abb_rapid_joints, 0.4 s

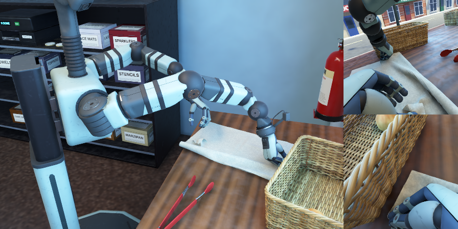R joints 111 16 16 52 56 -25 120, 644 -451 31, 71 -33 -63, -70 -43 -57, 0, tips 11 37 105, 18 41 105, 4 44 107, -11 38 102. L joints 101 15 72 87 19 -24 -45, 456 -141 75, -46 -40 -79, -55 83 -10, 28, tips 12 -19 105, 18 -60 105, 3 -60 105, -10 -60 102. Torso joints 606. Camera -61 -1083 673, 36 81 -46, 91 -42 -4
T_ROB_R: MoveAbsJ [110.9,15.7,15.9,52.0,56.1,-24.7,120.2], vmax, fine, tool0;
T_ROB_R: g_MoveTo 0.0;
T_ROB_R: Set_thumb [10.5,36.8,105.2];
T_ROB_R: Set_index [17.6,41.2,105.2];
T_ROB_R: Set_middle [3.9,43.8,106.5];
T_ROB_R: Set_ring [-10.6,38.4,102.2];
T_ROB_L: MoveAbsJ [101.3,14.8,72.0,87.0,18.8,-23.5,-45.0], vmax, fine, tool0;
T_ROB_L: g_MoveTo 27.6;
T_ROB_L: Set_thumb [12.4,-19.5,104.6];
T_ROB_L: Set_index [17.7,-59.8,105.2];
T_ROB_L: Set_middle [3.3,-59.6,105.3];
T_ROB_L: Set_ring [-10.5,-60.3,102.3];
Set_torso [605.7];

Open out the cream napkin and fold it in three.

T_ROB_R: Set_thumb [13.8,51.8,99.8];
T_ROB_R: Set_index [16.6,33.0,101.7];
T_ROB_R: Set_middle [3.4,37.2,103.0];
T_ROB_R: Set_ring [-10.6,38.3,102.2];
T_ROB_L: MoveAbsJ [103.4,14.7,71.4,87.4,20.0,-23.2,-45.2], vmax, fine, tool0;
T_ROB_L: g_MoveTo 32.9;
T_ROB_L: Set_thumb [12.5,-16.3,104.6];
T_ROB_L: Set_index [17.6,-61.8,105.2];
T_ROB_L: Set_middle [3.3,-61.7,105.3];
T_ROB_L: Set_ring [-10.4,-62.4,102.2];
